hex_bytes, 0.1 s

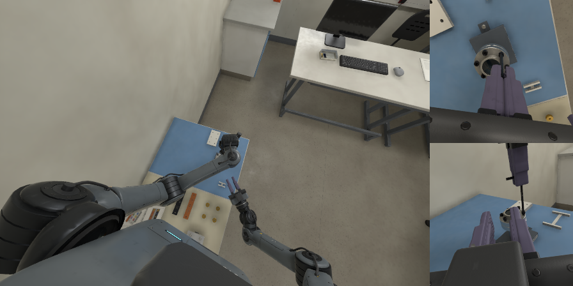R 88 832 68, -41 0 91, 91 0 41, 24. L 68 825 221, 0 100 0, 62 0 -78, 4. Base. Camera 1013, 0 94 33, 100 0 0

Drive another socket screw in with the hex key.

800800800800800800BF5800800800800800800FFD800800800
